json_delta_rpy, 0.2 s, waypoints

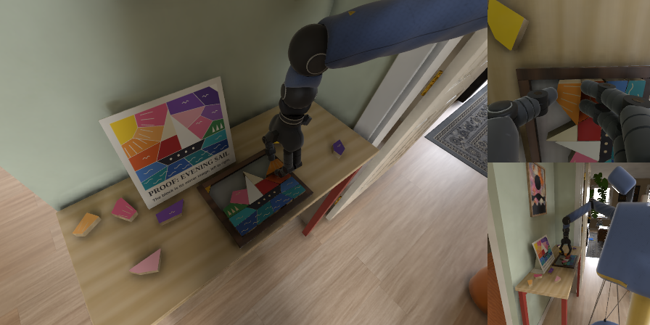R 643 -170 48, 1 1 -100, -95 -30 -1, 31, tips 0 -27 177, 15 26 178, -15 26 179. Base. Camera 249 84 629, 57 -21 -80, -26 -96 7

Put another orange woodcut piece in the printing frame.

{"arm": {"position": {"x": -1.6, "y": 0.9, "z": 0.1}, "grip": 0.11, "thumb": {"thumb_x": 0.0, "thumb_y": 5.4, "thumb_z": -1.3}, "index": {"index_x": 0.0, "index_y": -4.5, "index_z": -1.1}, "middle": {"middle_x": 0.0, "middle_y": -3.1, "middle_z": -1.4}}, "base": {"forward": 0.0, "left": -0.1, "turn_left": 0.0}}
